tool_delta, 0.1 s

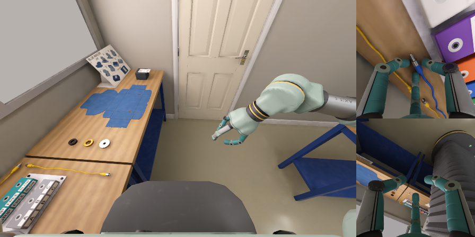R 169 385 276, -39 91 12, -10 8 -99, 45, tips 0 -31 146, 26 15 147, -27 15 147. L -802 610 -104, 0 100 0, 100 0 -6, 30, tips 0 24 147, 20 -12 146, -20 -12 146. Base. Head 0 46. Camera 624, 0 72 69, 100 0 0

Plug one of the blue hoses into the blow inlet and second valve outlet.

R500500500500500500501t500500499i501501499m500500499 L500500503500500500493t500495500i498502500m502502500 B500500500
